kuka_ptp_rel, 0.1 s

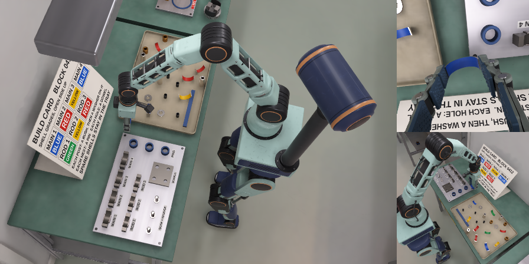R joints -1 36 11 102 -10 40 8, 534 84 103, 5 0 -100, -16 99 0, 52. Torso joints 430. Base. Camera 256 789 1641, 0 -43 -90, -97 -21 10

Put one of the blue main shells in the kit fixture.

PTP_REL {A1 -2.92, A2 0.43, A3 -0.30, A4 -0.69, A5 0.15, A6 -0.10, A7 3.45}
GRIP(42.7)
